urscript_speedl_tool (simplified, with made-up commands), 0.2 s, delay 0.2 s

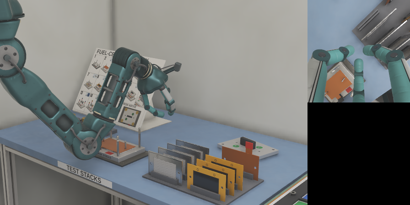R 42 461 1522, 41 89 18, -34 34 -88, 20, tips 0 -18 152, 15 9 152, -16 9 152. Base. Camera 641, 0 27 96, 100 0 0

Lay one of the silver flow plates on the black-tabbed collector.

speedl(in_tool([0.126, -0.008, 0.044, -0.60, -0.21, 0.36]), a=5)
rq_move(220)
set_thumb([0.000, 0.000, 0.000])
set_index([0.000, 0.000, 0.000])
set_middle([0.000, 0.000, 0.000])
set_base([0.000, 0.000, 0.00])
